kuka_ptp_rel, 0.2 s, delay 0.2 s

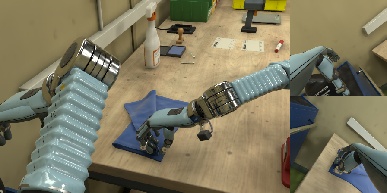R joints 7 85 -6 140 38 -67 67, 459 -290 34, 0 0 -100, 100 -9 0, 16, tips 16 74 126, 25 106 127, 6 107 127, -11 105 123, -28 107 107. L joints 94 37 -49 95 48 -98 66, 619 -15 228, 0 0 -100, -100 0 0, 108, tips 16 -23 126, 25 -155 127, 6 -155 127, -11 -156 122, -28 -156 103. Torso joints 352. Camera 234 366 605, 31 -81 -50, -94 -34 -4

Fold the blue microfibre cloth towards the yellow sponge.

R: PTP_REL {A1 -4.34, A2 10.41, A3 2.90, A4 0.67, A5 1.72, A6 6.14, A7 7.57}
R: GRIP(34.7)
R: SET_thumb({thumb_x -0.3, thumb_y -2.4, thumb_z -0.6})
R: SET_index({index_x 0.0, index_y 1.6, index_z 0.0})
R: SET_middle({middle_x 0.1, middle_y 1.8, middle_z 0.0})
R: SET_ring({ring_x 0.0, ring_y 2.0, ring_z 0.0})
R: SET_little({little_x 0.1, little_y 1.6, little_z -0.2})
L: PTP_REL {A1 -0.28, A2 0.11, A3 -0.03, A4 0.33, A5 -0.09, A6 0.03, A7 0.16}
SET_torso({t1 1.7})
